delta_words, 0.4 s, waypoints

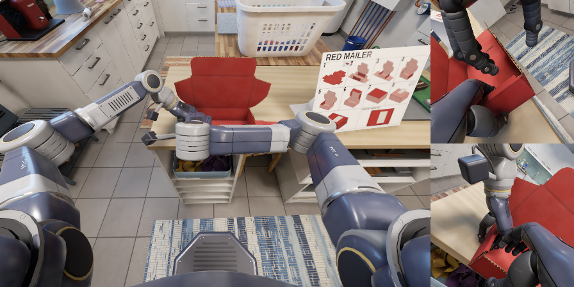R -66 430 340, -1 98 20, -6 -20 98, 52, tips 15 13 124, 21 80 126, 4 80 125, -12 81 122, -28 82 109. L -104 505 421, -6 100 0, -100 -6 3, 4, tips 17 -51 120, 21 -70 125, 4 -70 123, -12 -70 120, -28 -88 110. Base. Head 0 54. Camera 1425, 0 81 58, 100 0 0

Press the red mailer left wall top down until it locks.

R left 15 down 2 away 3 tipaway 0 close 1t500500500i500500500m500500500r500500500l500500500 L left 1 down 5 away 1 tipleft 1 close 4t499480489i499517495m500506498r500504499l500500500 B500500500
